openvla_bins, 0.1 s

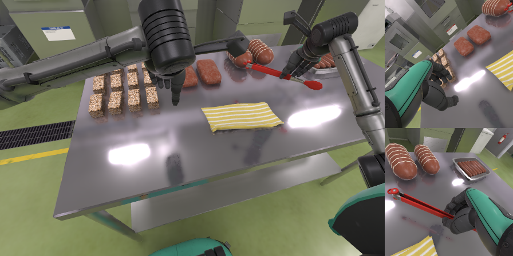R 329 -194 588, -21 50 84, 63 -58 51, 6, tips 15 35 123, 20 55 125, 4 55 123, -12 62 121, -27 75 109. L -47 -90 406, -6 53 84, 20 83 -51, 42, tips 15 -18 124, 21 -75 126, 4 -75 126, -13 -75 121, -27 -78 110. Camera 427, 4 -64 -76

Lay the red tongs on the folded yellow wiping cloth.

120 134 124 129 119 117 0 128 128 128 128 128 128 128 128 128 128 128 128 128 128 128 128 128 128 128 128 128 111 128 128 128 128 128 128 128 128 128 128 128 128 128 128 128
